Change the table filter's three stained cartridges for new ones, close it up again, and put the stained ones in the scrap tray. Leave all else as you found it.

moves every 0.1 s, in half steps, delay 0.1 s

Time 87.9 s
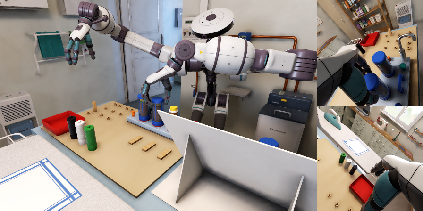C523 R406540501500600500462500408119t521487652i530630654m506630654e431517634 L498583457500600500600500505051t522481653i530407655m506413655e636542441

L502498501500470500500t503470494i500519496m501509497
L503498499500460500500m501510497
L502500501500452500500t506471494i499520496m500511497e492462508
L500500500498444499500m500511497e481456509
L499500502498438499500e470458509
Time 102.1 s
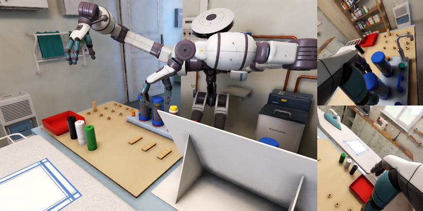C523 R406540501500600500462500408119t521487652i530630654m506630654e431517634 L498583457500600500600500502063t521484654i530400655m506400655e638533443

Lt500496500i500504500m500504500
L500500500t500495500i500505500m500505500
Li500505500m500505500
Lt500496500i500506500m500505500
Lt500496500i500506500m500505500
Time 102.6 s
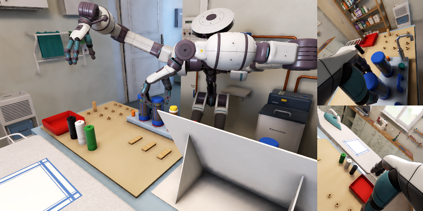C523 R406540501500600500462500408119t521487652i530630654m506630654e431517634 L498582457500600500600500502054t521480654i530405655m506406655e638533443

Lt500500499i500501500m500505500
L500500500500494500500m500505500
L502500501500486500500t501492499i500506499m500502499
L502500501500478500500t502480497i499514497m500504498
L500500500500470500500t503471494i499520496m500508497
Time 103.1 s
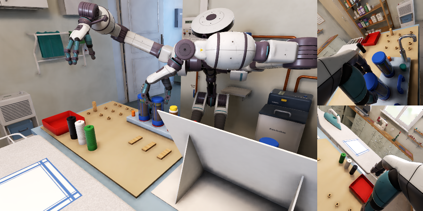C523 R406540501500600500462500408119t521487652i530630654m506630654e431517634 L498583457500600500600500509049t521478653i530408655m506410655e638532443

L500498500500458500500t503471494e495458511
L500498500500450500500i500520496m500509498e489450515
L500498500498444499500e480452516
L500498500498440499500i499520495e470456515
L500498500498438499500e461454516
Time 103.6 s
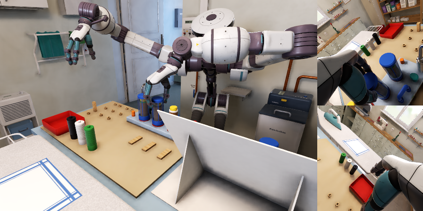C523 R406540501500600500462500408119t521487652i530630654m506630654e431517634 L499583457500600501586500551047t520477653i531409655m506411654e636522446

R500500500 L500498500498436499500e451456518
L500500500498436499500e444460520
L500500500498436499500e439464522
L497500501499436497500e434468522
L497500501499436497500e431500510
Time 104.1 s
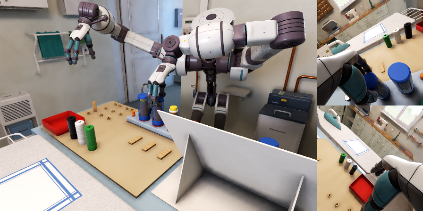C523 R406540501500600500462500408119t521487652i530630654m506630654e431517634 L499582458499600500542500591047t520477653i530409655m505411654e623511450

L497500501499438497500e430514505
L498500499499438497500
L497500501499436497500
L497500501499436497500e434478528
L498502499501436498500e437476532
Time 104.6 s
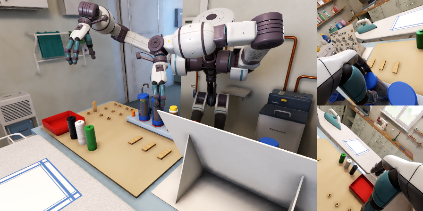C523 R406540501500600500462500408119t521487652i530630654m506630654e431517634 L499582458499600500483500599047t520477653i530409655m505411654e606512454

L498502499501436498500e440492524
L498500499501436498500e442506519
L498502499501438498500t505471493e446502521
L498502499501440498500e452492525
L498502499501444498500e456476533
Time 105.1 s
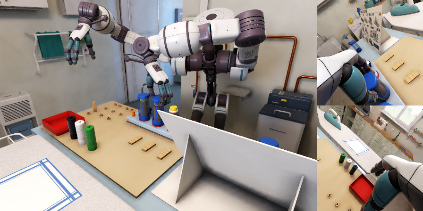C523 R406540501500600500462500408119t521487652i530630654m506630654e431517635 L498582458499600500431499572047t519477653i530409654m505411654e591509460

L498502499501450498500e463480530
L498500499501458498500e471498516
L498500499503468499500e481514503
L498500499503478499500e489520495
L498500499501488498500e494516493
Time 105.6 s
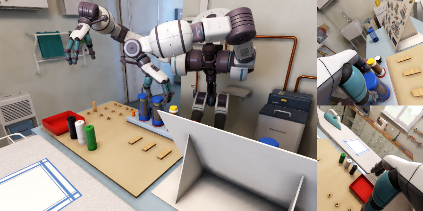C523 R406540501500600500462500408119t521487652i530630654m506630654e431517634 L498582458500600500408500539047t520477653i530409655m505411654e583507465

L498500499500494500500
hold
hold
Lt506474494i499518496m501507497
Lt502488499i500508499m500503499
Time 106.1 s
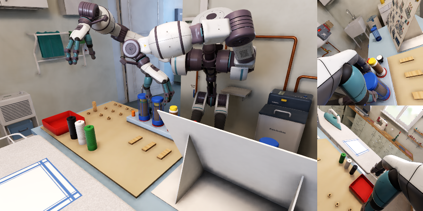C523 R406540501500600500462500408119t521487652i530630654m506630654e431517635 L498582458500600499406500535047t520477653i530409655m505411654e582509464

Lt500501500i501500500m500500501
Li500499500m500499500
hold
Lt501500500i499500500m500499500
Lt500501500i500499500m500498500
Lt501505500i500495500m500493500
L500500500t502507500i500491500m501489500
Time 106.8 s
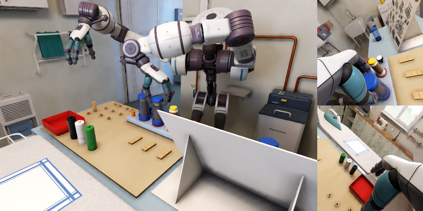C523 R406540501500600500462500408119t521487652i530630654m506630654e431517635 L498582458500600499406500535053t519480653i530406655m505408655e582509464

Lt502504500i500494500m501492500
Li500498500m501497500
Li500501500
Lt500499500m500501500
L500500500500510500500e503486508
L500500500500524500500e508468516
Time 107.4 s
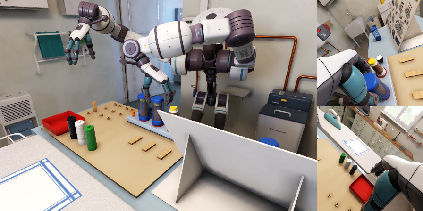C523 R406540501500600500462500408119t521487652i530630654m506630654e431517635 L498582458500600500407500536064t521484653i530400655m506400655e582509464

L502498501500540500500e517464511
L502496501500554500500e530472500
L502498501502568501500
L501502498502580501500e559500473
L499500497499584502500e567502470
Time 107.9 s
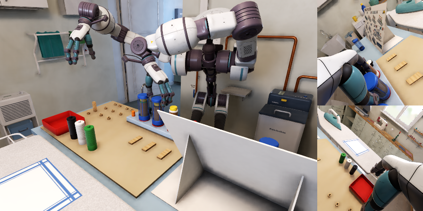C523 R406540502500600500462500408119t521487652i530630654m506630654e431517635 L498582458501600500435500576064t521484653i530400655m506400655e588502465

L500502500499584502500e576508465
L501500503499586502500e584536451
L502500501501586503500e589560442
L502502496501584503500
L502500496501584503500
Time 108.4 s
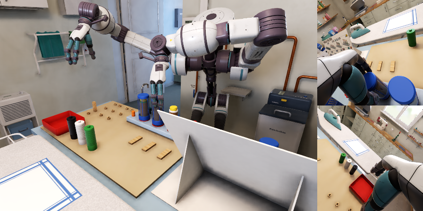C523 R406540502500600500462500408119t521487652i530630654m506630654e431517635 L498582458501600500511500599064t521484653i530400655m506400655e608509454

L500500500501586503500e590540471
L500500500503586503500e587544474
L503500499504584502500e578552474
L502500496504584502500e568556477
L500502496503582503500e552560481
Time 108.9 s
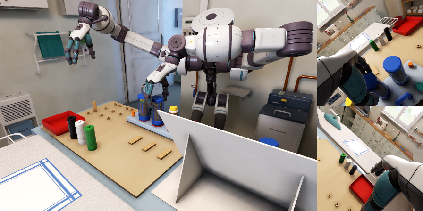C523 R406540501500600500462500408119t521487652i530630654m506630654e431517635 L499582458502600499579499561064t521484653i530400655m506400655e630520447

L500500496503578503500e537558483
L500500496504566502500
L501500498504548502500
L500502500504530502500
hold
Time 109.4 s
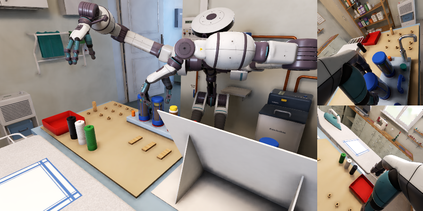C523 R406540501500600500462500408119t521487652i530630654m506630654e431517635 L499582457500600499600500505064t521484653i530400655m506400655e637533442

L500500500502502501500
hold
L500500500500500500500t500497500i500503500m500503500
Lt500495500i500505500m500505500
Li500505500m500505500
Lt500496500i500505500m500505500
